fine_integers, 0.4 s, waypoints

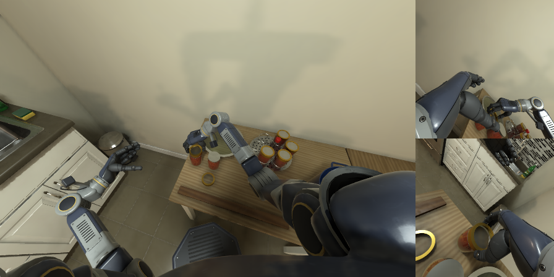R 515 -49 120, 0 0 -100, 20 98 0, 63, tips 15 8 124, 24 87 125, 6 86 125, -10 43 56, -22 42 51. L 453 194 255, 17 -98 -7, -98 -17 0, 96, tips 15 12 123, 21 -106 124, 4 -106 125, -12 -107 121, -27 -103 103. Base. Camera 106 -17 742, 60 -14 -79, -23 -97 0
51508,-4905,12014,-3135,-31251,71,6306,1458,847,12448,2352,8682,12543,563,8624,12520,-981,4299,5610,-2217,4215,5092,45277,19428,25501,13932,-11694,12991,9600,1500,1210,12304,2094,-10577,12415,390,-10639,12541,-1249,-10679,12127,-2748,-10284,10305,0,0,0

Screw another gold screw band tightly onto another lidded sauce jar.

51571,-4752,11576,932,-31456,96,4844,1695,4357,11765,2199,6766,12361,541,6839,12195,-999,4237,5592,-2169,4172,5086,45306,19431,25489,13944,-11705,12985,9600,1538,1180,12312,2070,-10523,12420,399,-10569,12520,-1248,-10726,12122,-2779,-10407,10250,2,-1,3
